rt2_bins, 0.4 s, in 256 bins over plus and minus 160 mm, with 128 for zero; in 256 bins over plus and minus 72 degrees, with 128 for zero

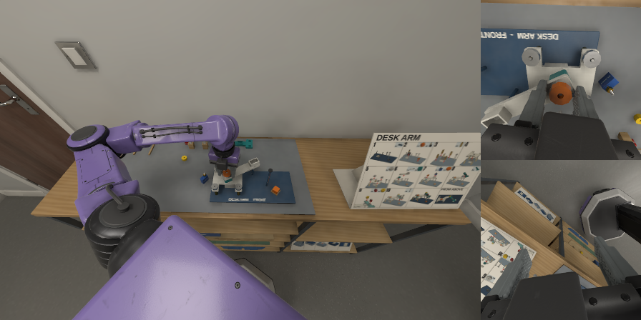R 391 -335 301, 0 0 -100, -99 10 0, 94. L 365 272 114, 0 0 -100, -40 92 0, 41. Base. Head 34 52. Camera 113 42 615, 52 34 -78, 56 -83 0

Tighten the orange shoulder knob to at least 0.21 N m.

0 128 128 128 128 128 128 0 128 128 128 128 128 215 144 128 128 128 128 128
